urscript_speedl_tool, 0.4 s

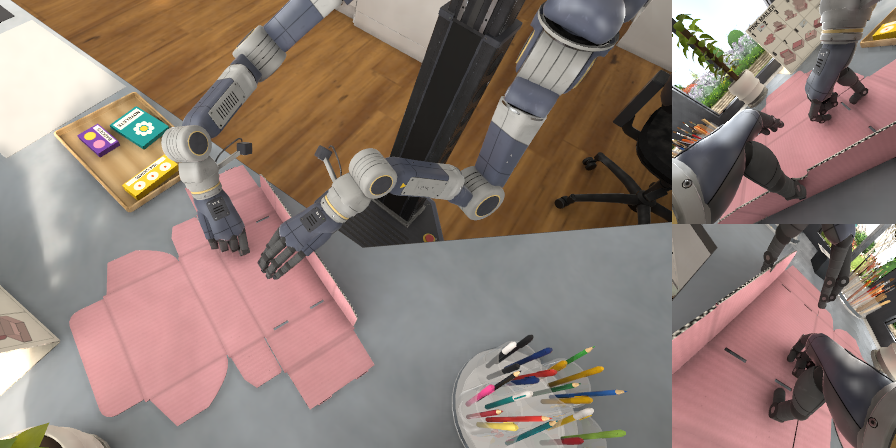R -135 804 423, 0 100 0, 56 1 -83, 29, tips 16 17 106, 16 78 108, 6 44 74, -10 40 66, -21 39 60. L -11 731 362, -18 98 -12, 81 22 54, 96, tips 15 9 123, 21 -105 125, 4 -106 125, -13 -107 121, -28 -105 102. Base. Camera 1554, 10 86 51, 99 -11 0

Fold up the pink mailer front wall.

speedl(in_tool([0.000, 0.000, 0.000, 0.00, 0.00, 0.00]), a=5) # right
rq_move(170) # right
set_thumb([0.000, 0.000, 0.000]) # right
set_index([0.000, 0.000, 0.000]) # right
set_middle([0.000, 0.000, 0.000]) # right
set_ring([0.000, 0.000, 0.000]) # right
set_little([0.000, 0.000, 0.000]) # right
speedl(in_tool([-0.005, 0.061, 0.024, 0.00, 0.00, 0.00]), a=5) # left
rq_move(0) # left
set_thumb([0.002, 0.010, -0.002]) # left
set_index([0.000, 0.000, 0.000]) # left
set_middle([0.000, 0.000, 0.000]) # left
set_ring([0.000, 0.000, 0.000]) # left
set_little([0.000, 0.000, 0.000]) # left
set_base([0.000, 0.000, 0.000])
